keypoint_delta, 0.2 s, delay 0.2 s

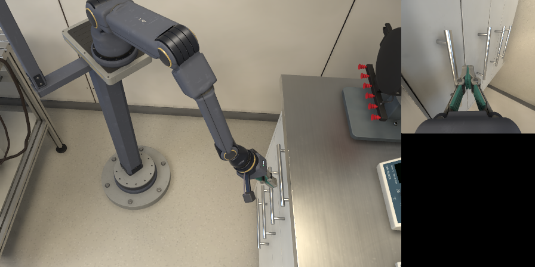R 227 934 454, 64 77 -4, -77 64 4, 0. Camera 1725, 2 83 55, 100 -2 0

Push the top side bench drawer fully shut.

R506501500
